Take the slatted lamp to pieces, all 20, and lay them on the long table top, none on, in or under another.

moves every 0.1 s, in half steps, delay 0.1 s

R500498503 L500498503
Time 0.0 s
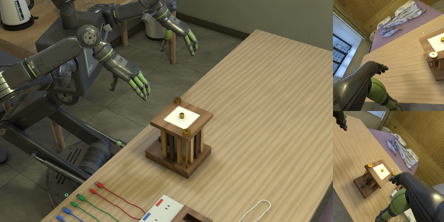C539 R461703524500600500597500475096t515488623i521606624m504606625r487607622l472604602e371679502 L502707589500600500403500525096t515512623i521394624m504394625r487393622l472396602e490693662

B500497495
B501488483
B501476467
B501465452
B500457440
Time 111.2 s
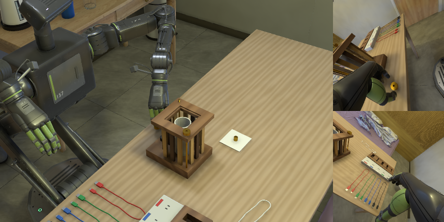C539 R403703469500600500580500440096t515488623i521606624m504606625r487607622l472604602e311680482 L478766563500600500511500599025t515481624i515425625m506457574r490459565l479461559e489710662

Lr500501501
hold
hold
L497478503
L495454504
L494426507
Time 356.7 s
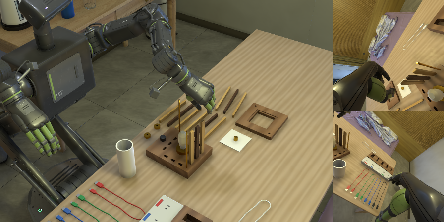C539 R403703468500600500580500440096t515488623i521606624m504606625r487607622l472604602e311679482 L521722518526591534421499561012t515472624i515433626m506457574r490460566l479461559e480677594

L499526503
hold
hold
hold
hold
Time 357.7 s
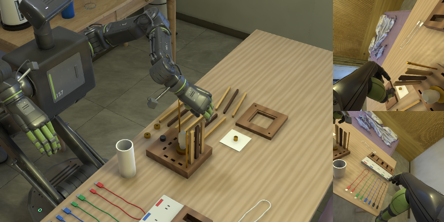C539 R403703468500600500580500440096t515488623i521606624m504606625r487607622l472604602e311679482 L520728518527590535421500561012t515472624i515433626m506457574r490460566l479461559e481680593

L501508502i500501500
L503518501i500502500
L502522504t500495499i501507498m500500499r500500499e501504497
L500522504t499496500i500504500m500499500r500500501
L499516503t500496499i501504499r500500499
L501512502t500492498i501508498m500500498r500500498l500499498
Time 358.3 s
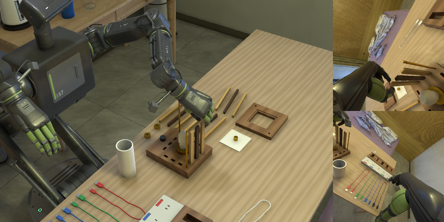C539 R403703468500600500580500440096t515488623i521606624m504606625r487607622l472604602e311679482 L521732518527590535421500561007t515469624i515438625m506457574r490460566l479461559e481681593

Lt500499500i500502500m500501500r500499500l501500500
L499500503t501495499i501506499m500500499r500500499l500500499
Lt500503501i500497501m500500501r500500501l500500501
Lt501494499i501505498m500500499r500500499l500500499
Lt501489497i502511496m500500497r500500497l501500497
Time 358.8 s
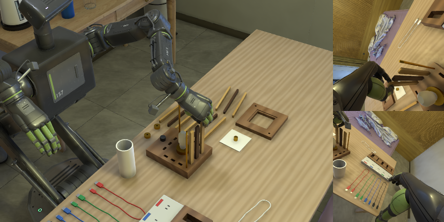C539 R403703468500600500580500440096t515488623i521606624m504606625r487607622l472604602e311679482 L521734518527590535421500561000t516465623i516443624m506456573r490460565l479461559e482682593

Lt501486495i502513495
Lt501488496m500500497r500500497
Lt501488496m500500497r500500497l500499498
Lm500500497l500499498
Lt501487496i502512496m500500497r500499497l500499498
Lm500500497r500499497l500499498
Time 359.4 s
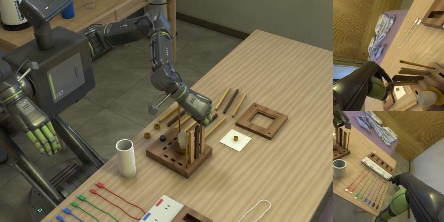C539 R403703468500600500580500440096t515488623i521606624m504606625r487607622l472604602e311679482 L521734518527590535421500561000t516463623i517445624m507456568r490460560l479460554e482681593

hold
L499494503t501487495i502513495m500500497r500499498l500499498
L499488503
L499480503
L499476503m500499499r499499499
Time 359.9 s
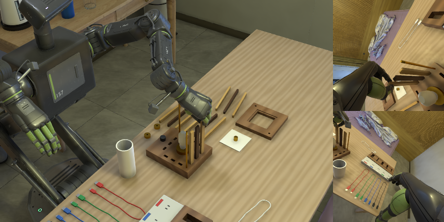C539 R403703468500600500580500440096t515488623i521606624m504606625r487607622l472604602e311679482 L521733518527590535421500561000t516463623i517445624m507456564r490458557l478458551e481681593

L499472503
L499468503
L504466509
L512464519
L529470538498498501500
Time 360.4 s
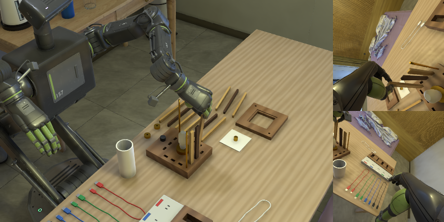C539 R403703468500600500580500440096t515488623i521606624m504606625r487607622l472604602e311679482 L521725519527590535421500561000t515462623i517445625m507455563r489458556l478458551e480679593

L542476556495496504500e515490548
L552484569493494505500
L555490575493492505500
L550498579490492506500
L540502583485494511500e522506586
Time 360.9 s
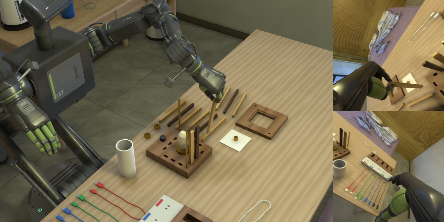C539 R403703468500600500580500440096t515488623i521606624m504606625r487607622l472604602e311679482 L533721535522592531418500557000t515462623i517445625m507455563r489458556l478458551e485678607

L528508588479494513500
L519512594474494515500t503487496
L515516595473494518500
L515514595471496518500
L515516593473496518500e493540609
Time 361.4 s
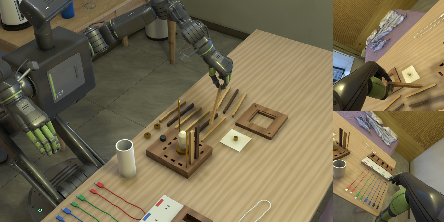C539 R403703468500600500580500440096t515488623i521606624m504606625r487607622l472604602e311680482 L540725558508599511415501553000t516462623i517445625m507455563r489458556l478458551e490683635

L515518595473494518500
L514518592473494518500
L514522592473496518500
L513526590474496515500
L512532588476494514500
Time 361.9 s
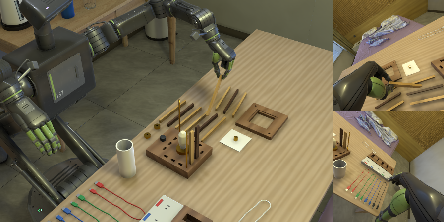C539 R403703469500600500580500440096t515488623i521606624m504606625r487607622l472604602e311680482 L543730582492599485413500549000t516462623i517445625m507455563r489458556l478458551e486696662

L511536584477496514500
L512540582479496511500
L512540582479496511500
L513538583477496512500
L512538582477496512500
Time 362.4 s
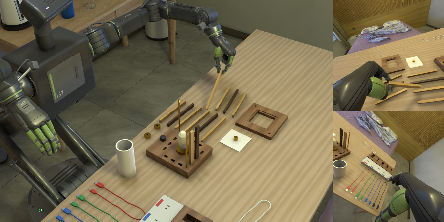C539 R403703469500600500580500440096t515488623i521606624m504606625r487607622l472604602e311680482 L546741604482592464411500545000t516462623i517445625m507455563r489458556l478458551e477709680

L512542582477494512500
L512546577479494511500
L510546567480496510500
L507546543488498507500
L503540518
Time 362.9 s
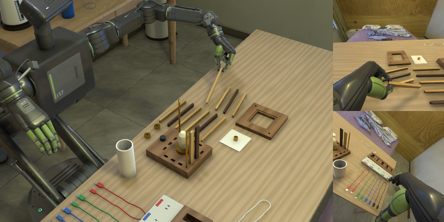C539 R403703469500600500580500440096t515488623i521606624m504606625r487607622l472604602e311680482 L549752624475580446409500541000t516462623i517445625m507455563r489458556l478458551e469716688

L500532504
L498524501
L502528506
L506534510
L508540514
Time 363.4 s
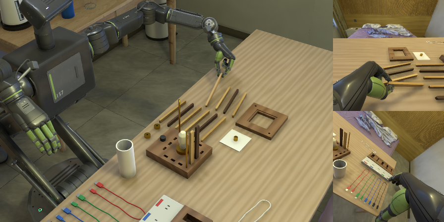C539 R403703469500600500580500440096t515488623i521606624m504606625r487607622l472604602e311680482 L549762626475580445409500541000t516462623i517445625m507455563r489458556l478458551e469716688

L507542512
L505542511
L503538507
L502532504
L501526502
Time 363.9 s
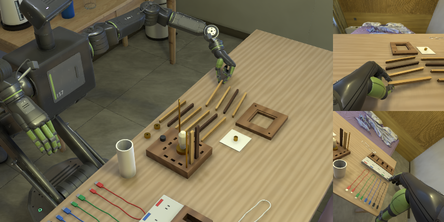C539 R403703469500600500580500440096t515488623i521606624m504606625r487607622l472604602e311680482 L551772629475580445409500541000t516462623i517445625m507455563r489458556l478458551e471717686

L501516502
L500506500
hold
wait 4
L500498496
hold
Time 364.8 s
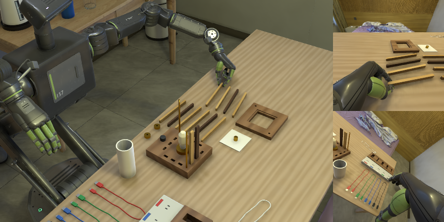C539 R403703469500600500580500440096t515488623i521606624m504606625r487607622l472604602e311680482 L551776629475580445409500541000t516462623i517445625m507455563r489458556l478458551e472717685

L498500496
hold
L499498498
Lt503490497i501511496
Lt501497499i500504499
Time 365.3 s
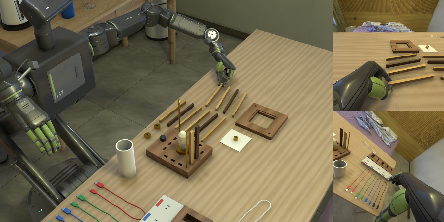C539 R403703469500600500580500440096t515488623i521606624m504606625r487607622l472604602e311680482 L551776629475580445409500541000t516462623i517445625m507455563r489458556l478458551e472717685

Lt500501500i500499500
Lt500503500i500497500
Lt500504500i500495500
hold
Lt500503500m500500502r500501502l500501501
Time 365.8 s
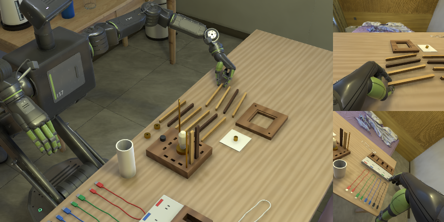C539 R403703469500600500580500440096t515488623i521606624m504606625r487607622l472604602e311680482 L551776629475580445409500541003t516466624i517440625m507455563r489458556l478458551e472717685

Lt499503500i499497500m500501506r501503503l500502504
Lt499504500i498496500r500501506l500501503
L499490498r500501504l501501505
L500482500t500503500i499497500m500500502r500500503
L500466500m500500502r500500502l501501504
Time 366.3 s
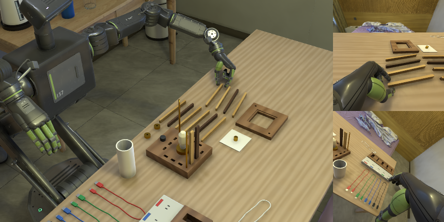C539 R403703469500600500580500440096t515488623i521606624m504606625r487607622l472604602e311680482 L551775629475580445409500541010t515471624i515435625m507456569r490460562l478460556e472717685

L500458500m500500502r500500502l500500502
L499468498t500501501m500500502r500500502l500500502
Lm500500502r500500502
Lm499500502r500500502
Lm499500502
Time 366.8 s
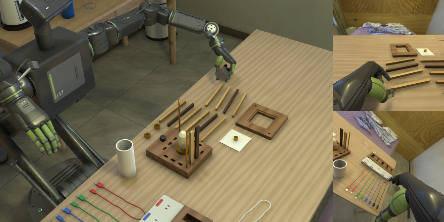C539 R403703469500600500580500440096t515488623i521606624m504606625r487607622l472604602e311680482 L551768629475580445409500541013t515473625i515434625m507456572r490460565l479461560e471717686

L498496496m500500502
L495484483504502498500m500500502
L493468466509502496500
L491450445514502492500
L487438432518504491500
L484432424520506490500
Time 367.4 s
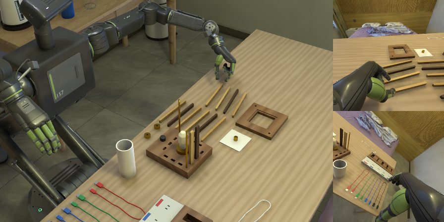C539 R403703469500600500580500440096t515488623i521606624m504606625r487607622l472604602e311680482 L550763623477584450409500542013t515473625i515433625m506457574r490460566l479461560e471716686

L484432424520504490500e522478480
L484436424519504492500
L483436423518506492500
L484446418518504491500e533466458
L483452412517504489500
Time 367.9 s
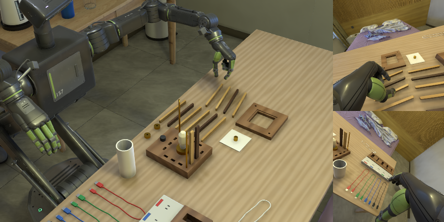C539 R403703469500600500580500440096t515488623i521606624m504606625r487607622l472604602e310679482 L546746603482593467411500547013t515473625i515433625m506457574r490460566l479461560e477711680

L481458411515504489500
L481464411516504491500
L482464408516504491500
L483462405516504491500e529450423
L481462406515504489500
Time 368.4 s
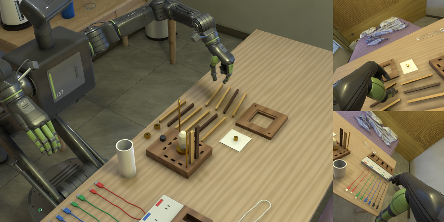C539 R403703469500600500580500440096t515488623i521606624m504606625r487607622l472604602e311679482 L541735579490598482413500550013t515473625i515433625m506457574r490460566l479461560e486700665

L481460406515504489500
L480460409516504491500
L482462408516504491500e508452404
L482462408515504489500
L481464411515504489500
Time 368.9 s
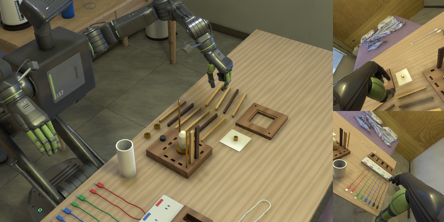C539 R403703468500600500580500440096t515488623i521606624m504606625r487607622l472604602e311679482 L537725555498600497415500553013t515473625i515433625m506457574r490460566l479461560e491687640

L477468412515504489500
L473470414517504489500e479470396
L461482416520506485500
L449496419523508482500
L441506420527508480500e458484398
